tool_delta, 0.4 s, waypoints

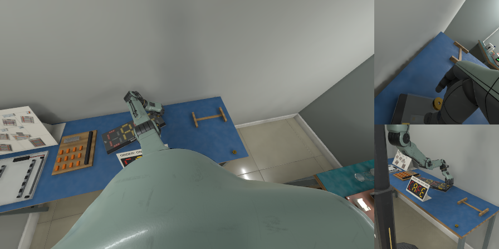R -234 814 588, -2 100 2, 98 1 18, 34, tips 20 19 148, 19 93 150, 8 53 90, -13 48 80. Base. Camera 863, 0 86 51, 100 0 0

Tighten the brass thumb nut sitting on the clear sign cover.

R500500500500500500493t500504500i500495500m500500500r500500500 B500500500
